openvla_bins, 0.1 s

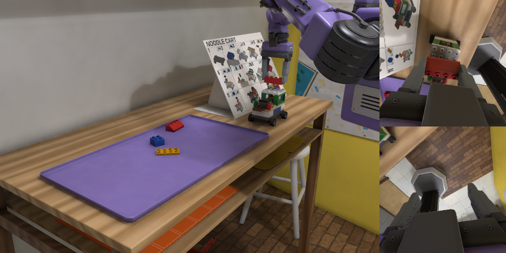R 574 -304 1225, -1 94 34, 87 -16 47, 94. L 297 -171 1309, -1 94 33, 83 19 -53, 62. Camera 424, 0 -94 -34

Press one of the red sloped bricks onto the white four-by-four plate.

128 128 128 128 128 128 255 128 129 129 128 129 128 142
